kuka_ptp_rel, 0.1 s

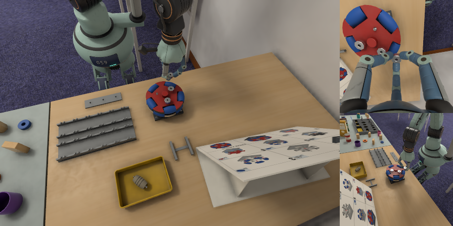R joints -39 20 99 -7 54 -104, 366 303 120, -1 0 -100, -84 55 1, 17, tips 0 -16 146, 14 8 146, -15 8 146. Torso joints 212. Base. Camera 791 215 572, -49 11 -86, 17 98 3

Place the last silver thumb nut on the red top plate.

PTP_REL {A1 1.61, A2 0.04, A3 -0.14, A4 0.25, A5 -0.03, A6 -13.12}
GRIP(2.1)
